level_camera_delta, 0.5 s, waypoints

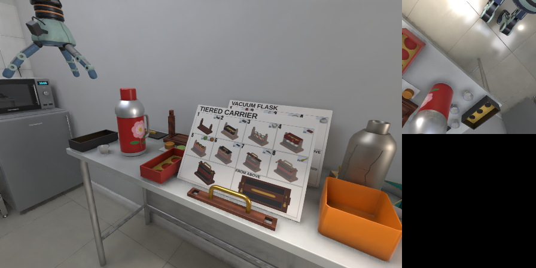R -399 32 550, 0 100 0, -96 0 27, 142, tips 0 -109 127, 95 55 129, -95 55 129. Base. Camera 1238, 1 32 95, 100 -3 0

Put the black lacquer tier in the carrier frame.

R458528525500502501500t500508506i493496505m507496504
